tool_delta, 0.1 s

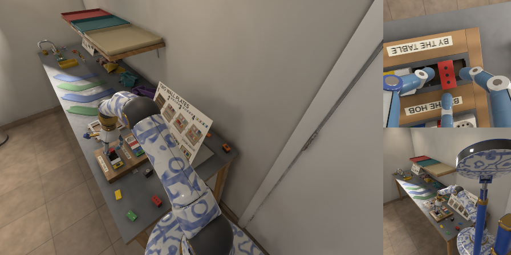R -404 673 527, -26 96 -5, 0 6 100, 44, tips 0 -29 147, 25 15 148, -28 16 149. Base. Head -39 45. Camera 743, 0 70 71, 100 0 0

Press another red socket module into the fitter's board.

R504499497497496516498t500499500i501500499m504498498 B500500500
